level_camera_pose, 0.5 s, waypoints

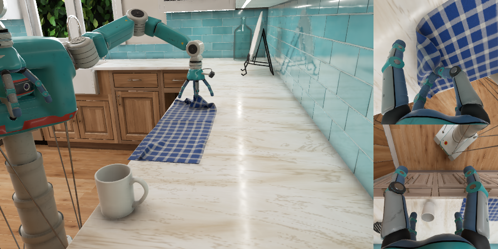R -402 168 601, 0 100 0, 81 0 58, 126, tips 0 -73 123, 72 0 123, 0 72 123, -72 0 123. L 32 334 1245, -1 100 0, 13 0 -99, 0, tips 0 7 121, 76 0 122, 0 -4 118, -77 0 122. Camera 401, -1 36 93, 100 3 0
R399542400500600500581500558126t500500500i500500500m500500500r500500500 L508583561499600500513500401000t500500500i500500500m500500500r500500500

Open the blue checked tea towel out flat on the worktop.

L516584568499600501513501401000t500482487i499500500m500521484r501500500
